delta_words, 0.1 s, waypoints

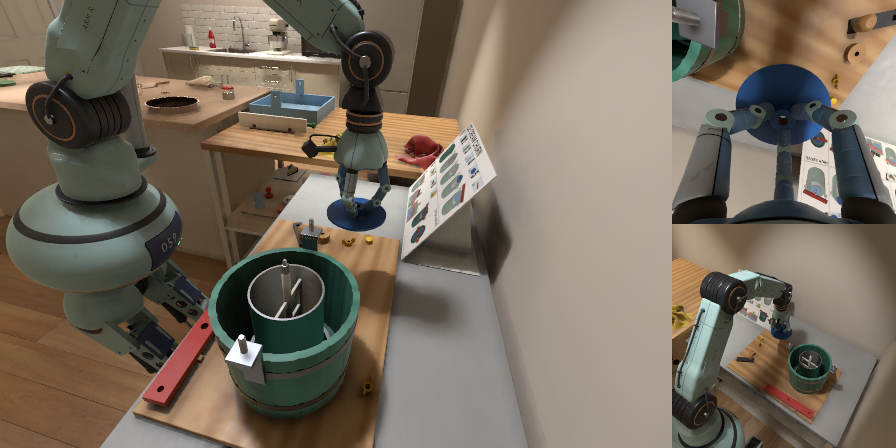R 52 300 510, 0 100 0, 39 0 92, 23, tips 0 -21 145, 16 9 144, -16 10 144. Base. Camera 1295, 2 56 83, 100 -4 0

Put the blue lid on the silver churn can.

R left 15 up 46 near 26 tipaway 0 close 14t500516492i481490489m519488489 B500499500
